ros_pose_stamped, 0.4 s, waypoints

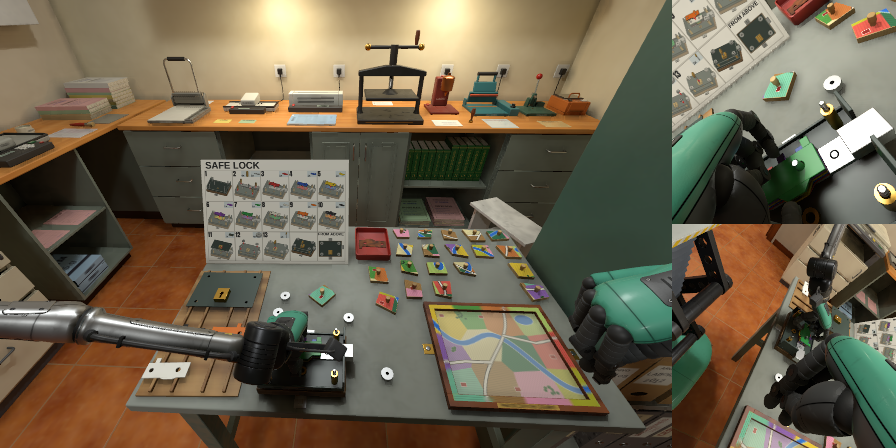R 296 -260 1082, 0 0 -100, -2 100 0, 0, tips 15 59 118, 24 48 125, 5 40 120, -10 42 60, -21 41 54. L 408 116 843, 3 -6 -100, -100 -6 -2, 28, tips 16 -17 107, 16 -77 108, 6 -43 74, -10 -41 66, -21 -39 60. Base. Head 6 34. Camera 111 10 1395, 80 9 -60, 11 -99 -1
right_pose: {position: {x: 0.2963, y: -0.2603, z: 1.0820}, orientation: {x: -0.012, y: 1.000, z: -0.001, w: 0.001}}
right_gripper: {position: 0.0000}
right_thumb: {thumb_x: 0.0147, thumb_y: 0.0593, thumb_z: 0.1178}
right_index: {index_x: 0.0240, index_y: 0.0476, index_z: 0.1247}
right_middle: {middle_x: 0.0051, middle_y: 0.0396, middle_z: 0.1198}
right_ring: {ring_x: -0.0098, ring_y: 0.0415, ring_z: 0.0599}
right_little: {little_x: -0.0209, little_y: 0.0410, little_z: 0.0539}
left_pose: {position: {x: 0.4082, y: 0.1157, z: 0.8430}, orientation: {x: 0.726, y: -0.687, z: 0.030, w: 0.013}}
left_gripper: {position: 0.0282}
left_thumb: {thumb_x: 0.0164, thumb_y: -0.0169, thumb_z: 0.1066}
left_index: {index_x: 0.0163, index_y: -0.0770, index_z: 0.1078}
left_middle: {middle_x: 0.0064, middle_y: -0.0432, middle_z: 0.0743}
left_ring: {ring_x: -0.0096, ring_y: -0.0405, ring_z: 0.0663}
left_little: {little_x: -0.0212, little_y: -0.0392, little_z: 0.0597}
base: {forward: 0.0000, left: 0.0000, turn_left: 0.000}
head: {pan: 0.110, tilt: 0.591}

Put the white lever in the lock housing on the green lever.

right_pose: {position: {x: 0.2962, y: -0.2602, z: 1.0821}, orientation: {x: -0.012, y: 1.000, z: -0.001, w: 0.001}}
right_thumb: {thumb_x: 0.0159, thumb_y: 0.0549, thumb_z: 0.1199}
right_index: {index_x: 0.0220, index_y: 0.0435, index_z: 0.1229}
right_middle: {middle_x: 0.0060, middle_y: 0.0447, middle_z: 0.1229}
right_ring: {ring_x: -0.0099, ring_y: 0.0415, ring_z: 0.0600}
right_little: {little_x: -0.0211, little_y: 0.0410, little_z: 0.0535}
left_pose: {position: {x: 0.4073, y: 0.1203, z: 0.8735}, orientation: {x: 0.726, y: -0.687, z: 0.030, w: 0.013}}
left_gripper: {position: 0.0284}
left_thumb: {thumb_x: 0.0165, thumb_y: -0.0176, thumb_z: 0.1065}
left_index: {index_x: 0.0161, index_y: -0.0763, index_z: 0.1076}
left_middle: {middle_x: 0.0064, middle_y: -0.0433, middle_z: 0.0745}
left_ring: {ring_x: -0.0096, ring_y: -0.0406, ring_z: 0.0665}
left_little: {little_x: -0.0209, little_y: -0.0393, little_z: 0.0589}
base: {forward: -0.0001, left: 0.0000, turn_left: 0.000}
